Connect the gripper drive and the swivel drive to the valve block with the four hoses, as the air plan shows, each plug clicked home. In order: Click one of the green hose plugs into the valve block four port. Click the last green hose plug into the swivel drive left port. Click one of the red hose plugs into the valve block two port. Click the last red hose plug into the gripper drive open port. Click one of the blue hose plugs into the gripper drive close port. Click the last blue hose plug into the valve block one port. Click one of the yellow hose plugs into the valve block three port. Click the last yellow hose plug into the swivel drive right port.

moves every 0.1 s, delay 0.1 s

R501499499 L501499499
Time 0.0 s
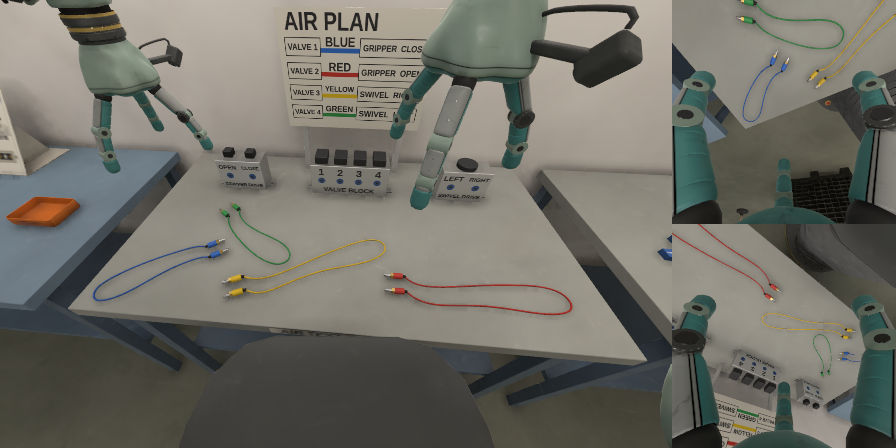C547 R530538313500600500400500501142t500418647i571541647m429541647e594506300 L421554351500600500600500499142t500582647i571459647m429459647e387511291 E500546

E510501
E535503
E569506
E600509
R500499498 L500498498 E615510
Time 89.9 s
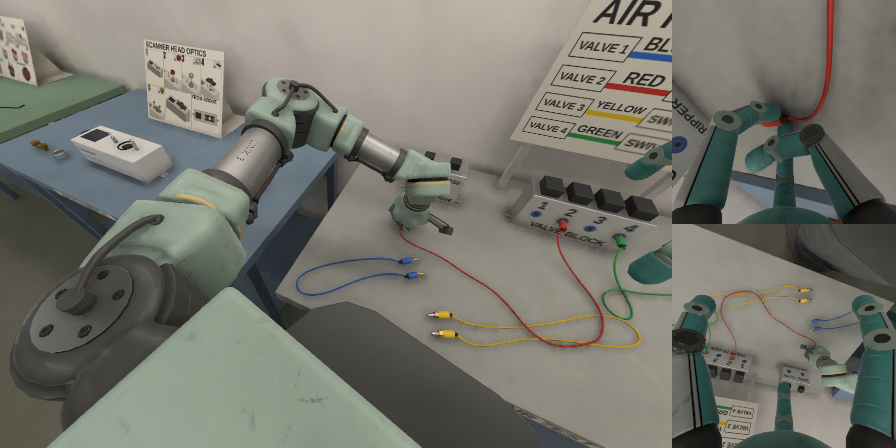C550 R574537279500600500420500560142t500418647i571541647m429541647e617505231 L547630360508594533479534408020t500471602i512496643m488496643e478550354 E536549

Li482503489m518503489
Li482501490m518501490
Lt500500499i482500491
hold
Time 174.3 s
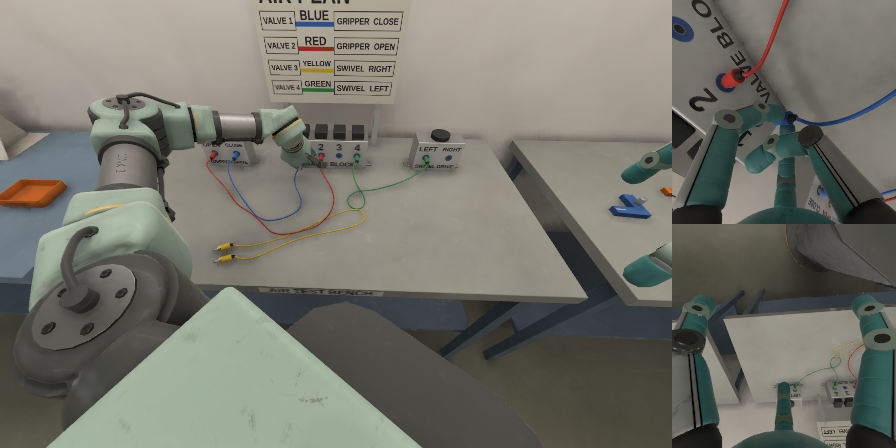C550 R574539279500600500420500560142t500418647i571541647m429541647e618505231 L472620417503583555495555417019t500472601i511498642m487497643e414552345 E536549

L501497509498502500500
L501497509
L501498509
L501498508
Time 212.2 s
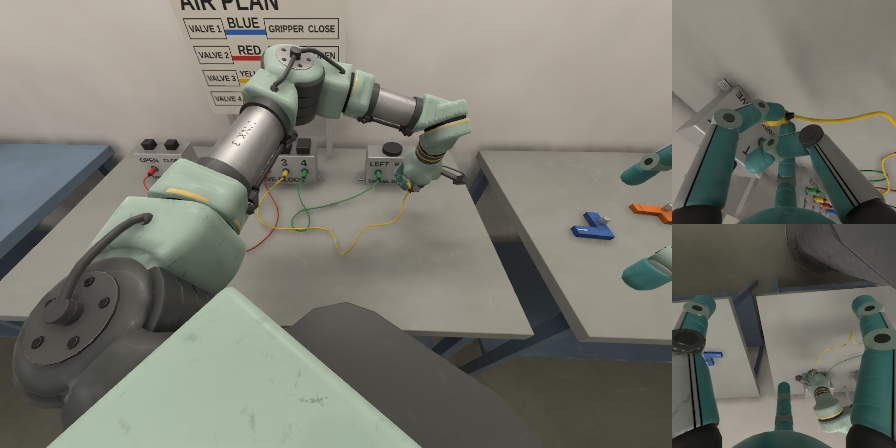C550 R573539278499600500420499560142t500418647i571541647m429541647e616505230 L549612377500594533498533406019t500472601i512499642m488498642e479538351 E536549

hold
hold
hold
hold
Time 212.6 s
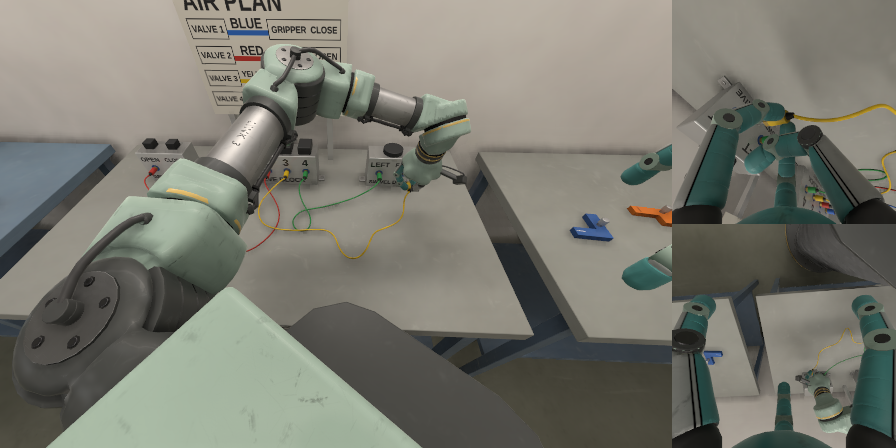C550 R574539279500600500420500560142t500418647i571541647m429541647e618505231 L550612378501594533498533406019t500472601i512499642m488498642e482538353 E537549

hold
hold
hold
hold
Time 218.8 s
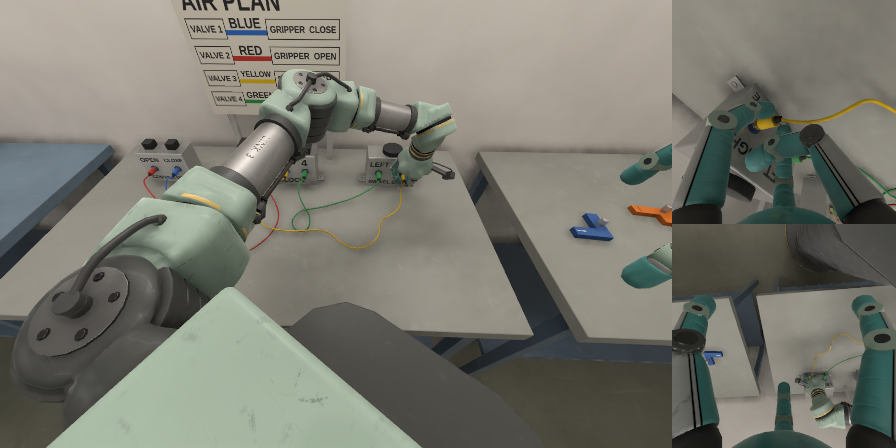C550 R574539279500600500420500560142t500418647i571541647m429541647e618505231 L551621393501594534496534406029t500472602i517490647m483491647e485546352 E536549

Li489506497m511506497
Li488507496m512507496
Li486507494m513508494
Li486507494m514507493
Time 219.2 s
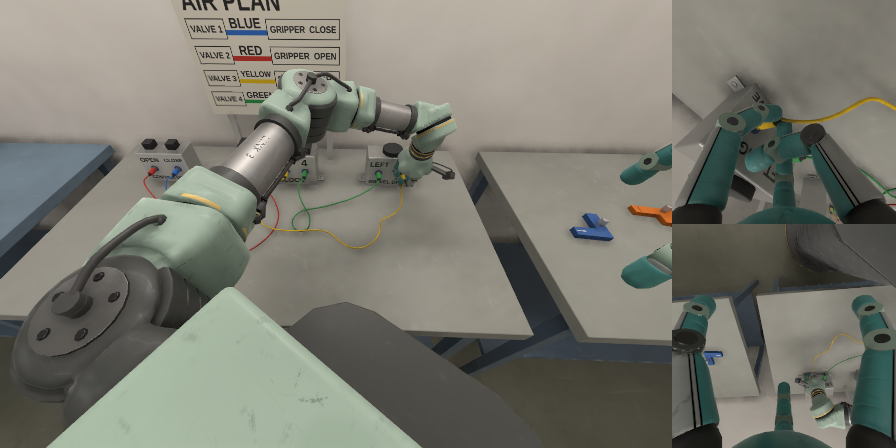C550 R574539279500600500420500560142t500418647i571541647m429541647e618505231 L551620393501594534496534406018t500471602i510495646m490495646e485546352 E536549

L499499498i486505494
Lt500500499m514504493
Lt500500498
hold
hold
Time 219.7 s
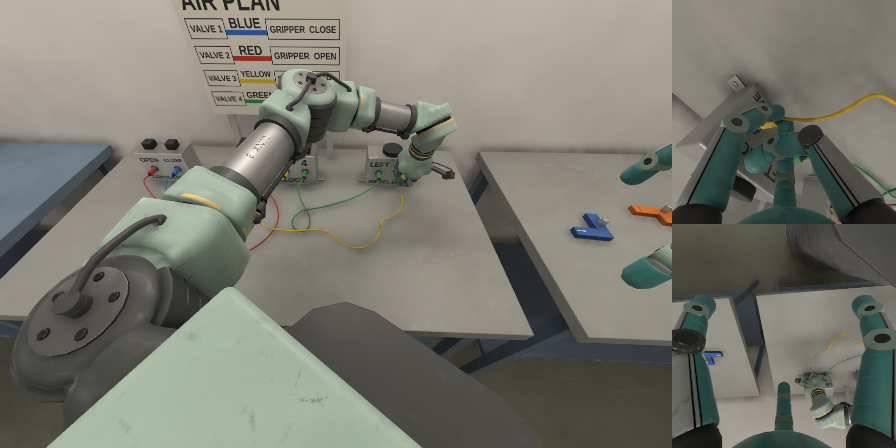C550 R574539279500600500420500560142t500418647i571541647m429541647e618505231 L551620393501594534496534406016t500472601i509497646m490497646e485546352 E536549

hold
L499499499
L499498500
L499498502
L500497505
L500498507
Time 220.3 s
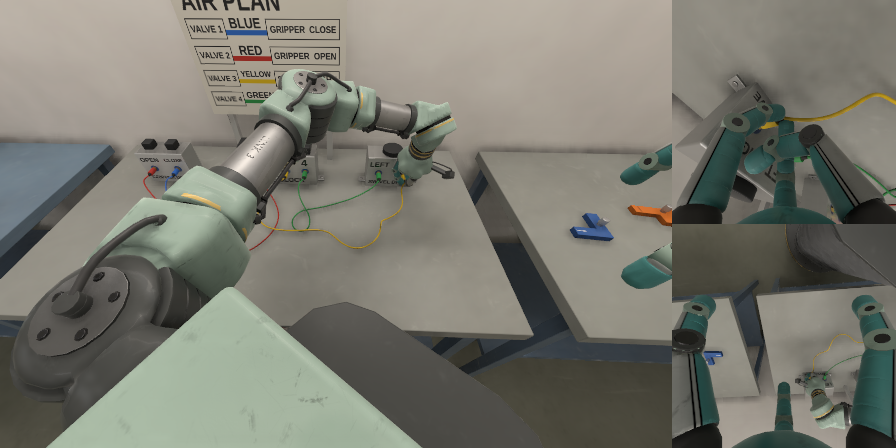C550 R574539279500600500420500560142t500418647i571541647m429541647e618505231 L551620394501594534496534406015t500472601i509499646m490499646e485546352 E536549

L499498510
L499498511t500501499
L498498513i488499495m514499494
L498498514i488496496m513496495
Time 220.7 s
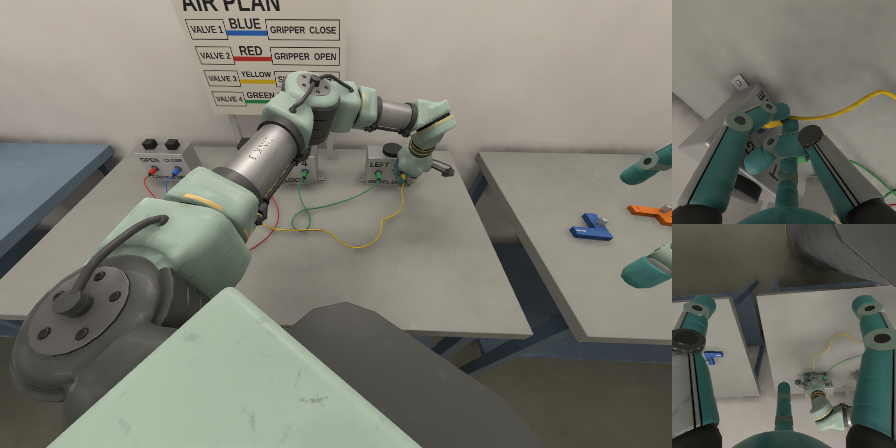C550 R574539279500600500420500560142t500418647i571541647m429541647e618505231 L552620396501594533496533406016t500472600i508504644m490504645e487547352 E536549

L498498515t500500501i489494497m512494496
L498498515i490492498m512493497
L498498515t500499502i491491499m511491498
hold
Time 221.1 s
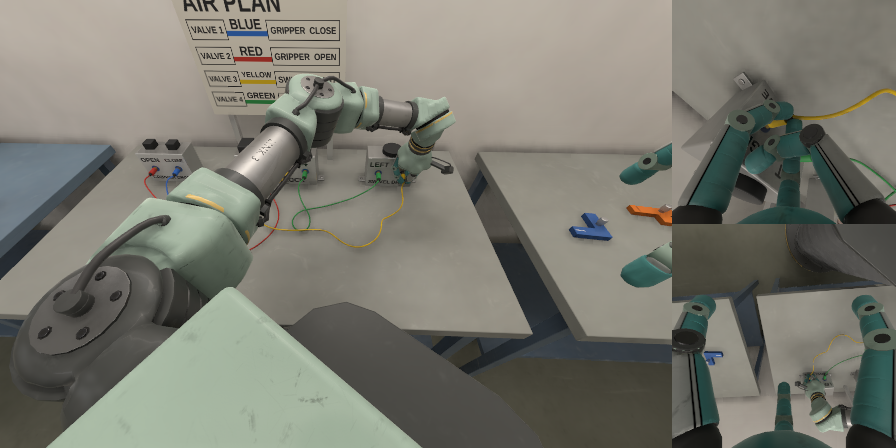C549 R574539280500600500420500560142t500418647i571541647m429541647e618506232 L552620399501595533496533406018t500472601i508507643m490507643e488547352 E536549

hold
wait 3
L497499505
L497499501
L497499495
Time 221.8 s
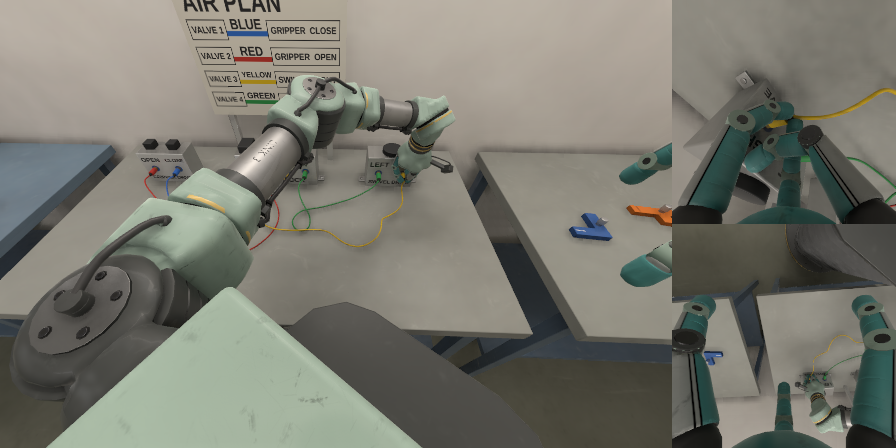C549 R574539280500600500420500560142t500418647i571541647m429541647e618506232 L552620399501595533496533406019t500471602i508507643m490507644e488547352 E536549

L497499490
L497499488
L497499488t500500501
L498499491i489499496m512499495
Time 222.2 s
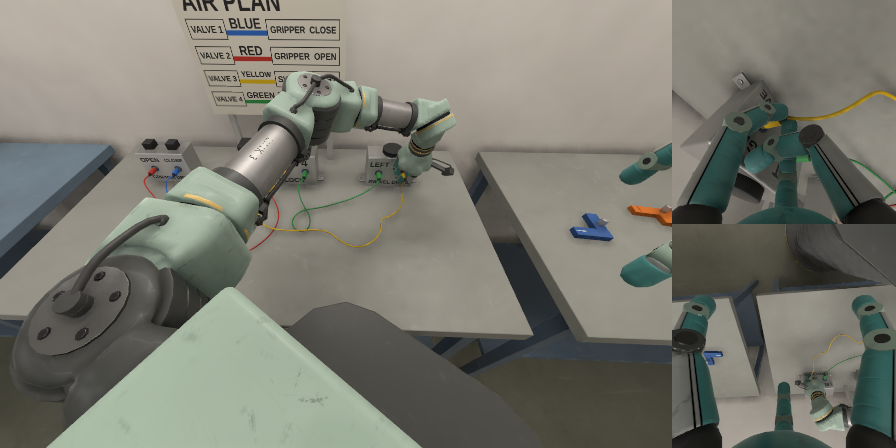C550 R574539279500600500420500560142t500418647i571541647m429541647e618505231 L551620396501594533496534406015t500471602i509500646m490500646e486546352 E536549

L498499493i488503494m512503494
Lt500501498i488506493m512505493
Li488506493
hold
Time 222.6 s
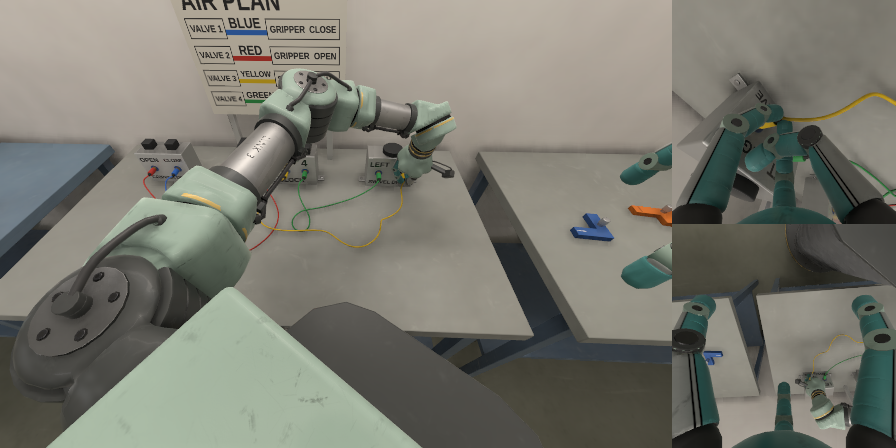C550 R574539279500600500420500560142t500418647i571541647m429541647e617505231 L551620394501594534496534406016t500472601i509496647m491496647e485546352 E536549

hold
Li508495500m492495499
hold
Lt500499501i508495499m491496499
Lt500499502i506496500m495498501
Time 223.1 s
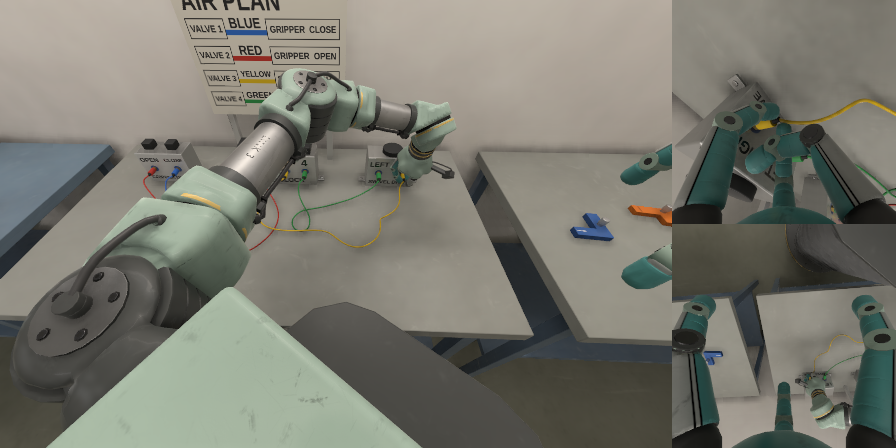C550 R574539279500600500420500560142t500418647i571541647m429541647e618505231 L551620393501594534496534406026t500472601i515492646m484491646e485546352 E536549

Li502499500m499499501
Li500500501m501500501
hold
Li499500500
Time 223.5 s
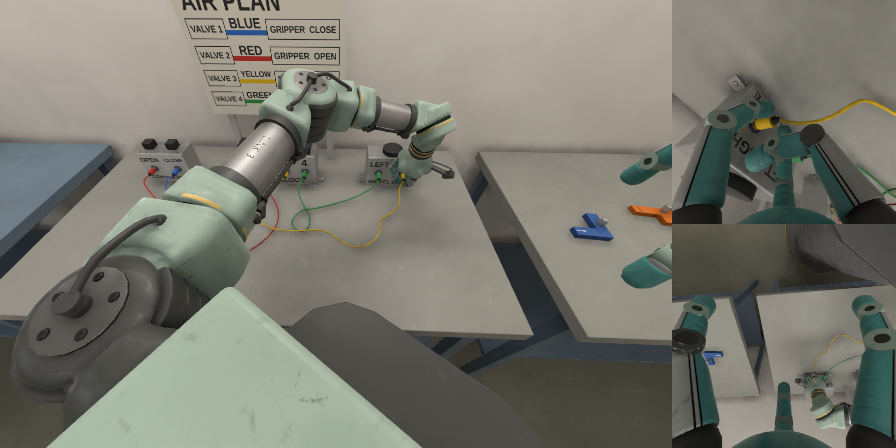C550 R574539279500600500420500560142t500418647i571541647m429541647e618505231 L551620393501594534496534406029t500471603i517491647m483490647e485546352 E536549

hold
hold
L499495498
L499492496
L499485490
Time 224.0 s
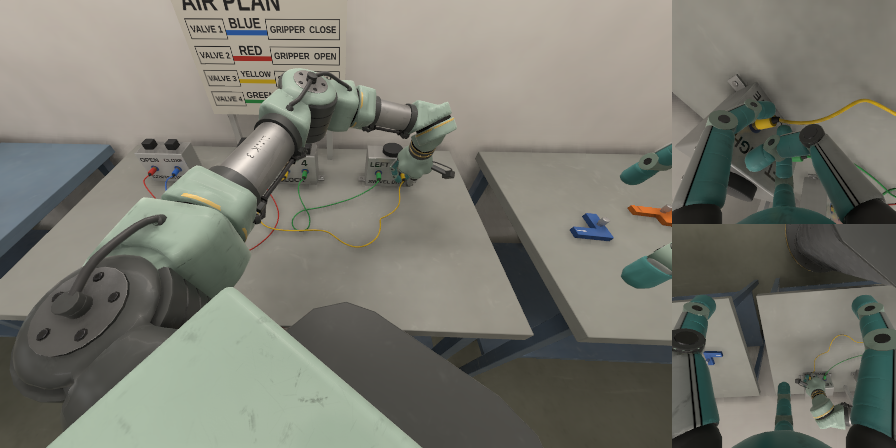C550 R574539279500600500420500560142t500418647i571541647m429541647e618505231 L551620393501594534496534406029t500471603i517491647m483491647e485546352 E536549

L499478483
L499470472
L498465462
L497462452
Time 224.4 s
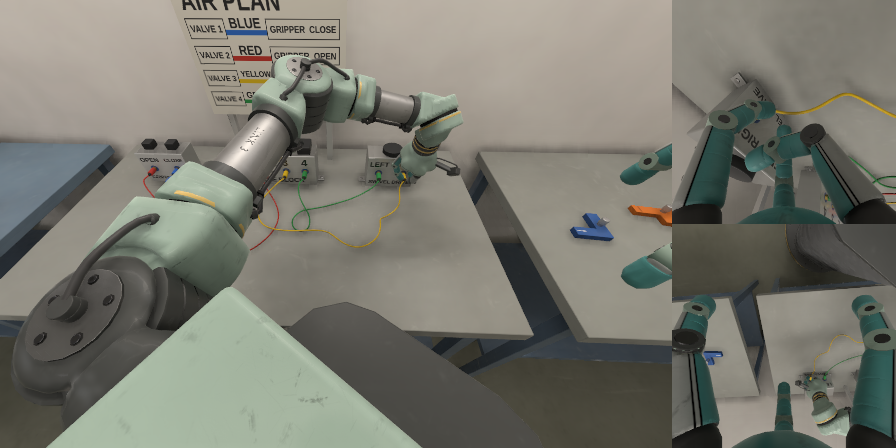C550 R574539279500600500420500560142t500418647i571541647m429541647e618505231 L551612386502594534496534406029t500471603i517491647m483490647e483539352 E536549

L496461445
L497460441
L497461441500500500500e499473492
L497464445
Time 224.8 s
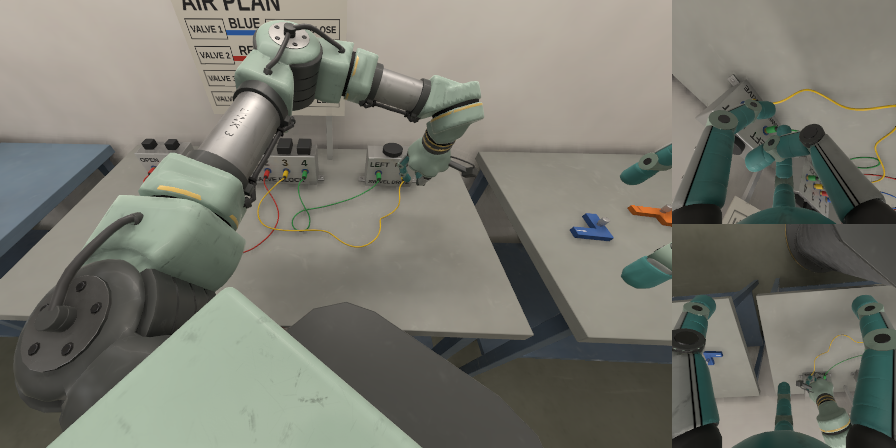C550 R574539279500600500420500560142t500418647i571541647m429541647e618505231 L550600369502594534496534406029t500471603i517491647m483490647e480528350 E536549

L497469451
L497475461
L498481472
L498489483
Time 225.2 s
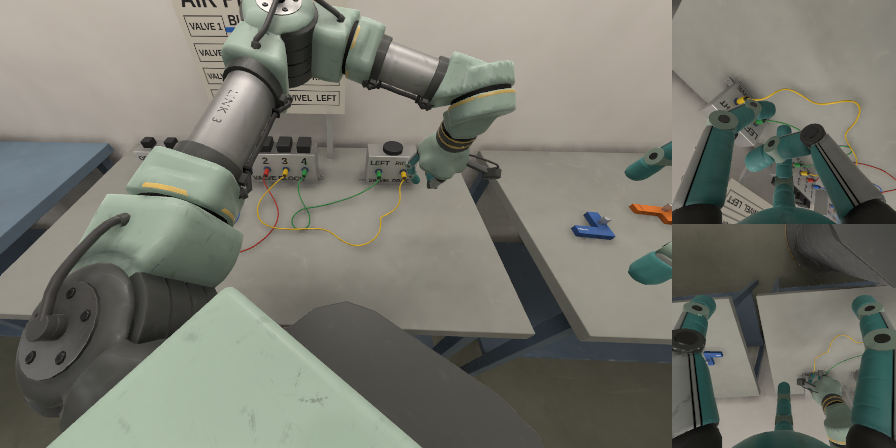C550 R574537279500600500420500560142t500418647i571541647m429541647e617504231 L550590356502594534496535406029t500471603i517491647m483490647e481520348 E536549

hold
hold
hold
hold
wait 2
